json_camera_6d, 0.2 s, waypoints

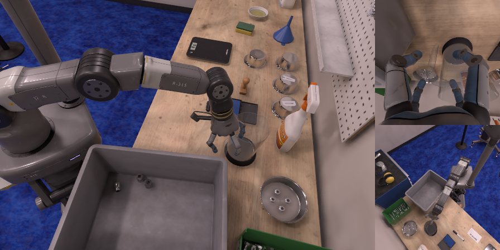R 127 55 717, 23 68 70, 87 -46 16, 79, tips 0 -46 124, 46 0 123, 0 46 123, -46 0 123. Camera 1666, 3 -57 -82
{"arm": {"position": [0.127, 0.055, 0.717], "rotation": [-0.431, -0.573, 0.697, 0.872, -0.465, 0.156], "gripper": 0.079, "thumb": [0.000, -0.046, 0.124], "index": [0.046, 0.000, 0.123], "middle": [0.000, 0.046, 0.123], "ring": [-0.046, 0.000, 0.123]}}

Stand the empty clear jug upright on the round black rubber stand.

{"arm": {"position": [0.122, 0.042, 0.703], "rotation": [-0.431, -0.573, 0.697, 0.871, -0.465, 0.157], "gripper": 0.079, "thumb": [0.000, -0.046, 0.124], "index": [0.047, 0.000, 0.123], "middle": [0.000, 0.046, 0.123], "ring": [-0.046, 0.000, 0.123]}}
